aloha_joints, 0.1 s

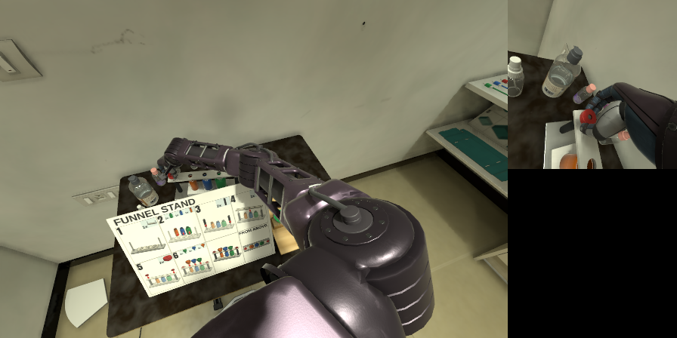R joints 53 22 -61 55 44 -44 17, 642 -124 130, 0 0 -100, 97 25 0, 21, tips 13 22 104, 20 56 105, 6 55 105, -8 33 51, -18 33 46. Torso joints 779. Base. Head -42 52. Camera 106 -53 742, 45 -41 -79, -68 -74 0
[0.917, 0.383, -1.065, 0.953, 0.775, -0.768, 0.303, 0.25, 0.013, 0.022, 0.104, 0.020, 0.056, 0.105, 0.006, 0.055, 0.105, -0.008, 0.033, 0.051, -0.018, 0.033, 0.046, 0.779, 0.000, 0.000, 0.000, -0.741, 0.914]

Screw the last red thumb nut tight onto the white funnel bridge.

[0.912, 0.364, -1.083, 1.005, 0.555, -0.869, 0.679, 0.07, 0.014, 0.035, 0.100, 0.019, 0.051, 0.104, 0.005, 0.050, 0.103, -0.009, 0.034, 0.050, -0.017, 0.033, 0.045, 0.777, 0.000, 0.000, 0.000, -0.740, 0.914]
